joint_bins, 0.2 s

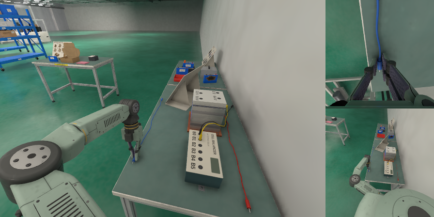R joints -82 102 100 88 69 92 -12, 622 325 21, -19 -12 -97, 15 -98 9, 12. Torso joints 617. Base. Head 21 32. Camera 240 32 570, 79 31 -52, 36 -93 0

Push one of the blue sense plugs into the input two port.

123 132 120 137 125 124 121 0 128 128 128 128 128 128
